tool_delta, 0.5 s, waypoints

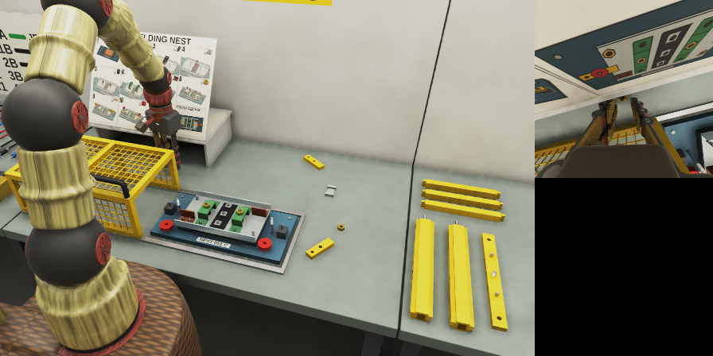R -312 736 1078, 0 100 1, 85 0 -53, 28. Camera 1603, -1 60 80, 100 2 0

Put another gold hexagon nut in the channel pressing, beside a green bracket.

R496498526500500499500
